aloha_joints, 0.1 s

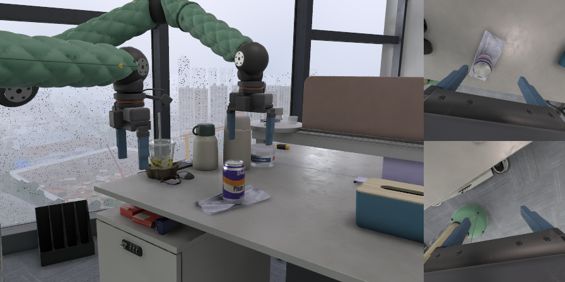R joints 95 0 -91 99 95 -88 24, 581 300 160, 0 1 -100, 97 -26 0, 110. L joints -28 124 11 101 117 -66 -74, 711 593 183, 0 0 -100, 100 -1 0, 110. Torso joints 535. Camera 1232 -209 358, -62 76 -19, 77 63 0
[-0.493, 2.158, 0.198, 1.757, 2.043, -1.146, -1.285, 1.00, 1.661, 0.002, -1.580, 1.723, 1.649, -1.540, 0.412, 1.00, 0.535]

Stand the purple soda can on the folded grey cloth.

[-0.501, 2.162, 0.209, 1.736, 2.050, -1.155, -1.299, 1.00, 1.662, 0.003, -1.579, 1.726, 1.649, -1.540, 0.414, 1.00, 0.535]
